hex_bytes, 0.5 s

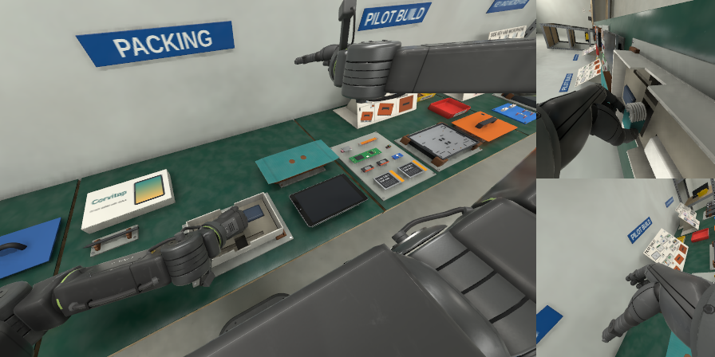R 106 141 488, -65 27 71, 74 2 67, 81, tips 13 -10 103, 18 89 104, 3 89 105, -11 90 102, -24 88 86. L -101 473 234, -27 75 61, -91 1 -42, 15, tips 12 -20 104, 13 -58 105, 6 -38 52, -9 -35 47, -18 -35 43. Base. Camera 525, 0 77 64, 100 0 0

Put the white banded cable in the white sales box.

8008008008008008000008008008008008008008008008008008008008008008008147EE8367F582A7E2FFF800800800800800800800800800800800800800800800800800800
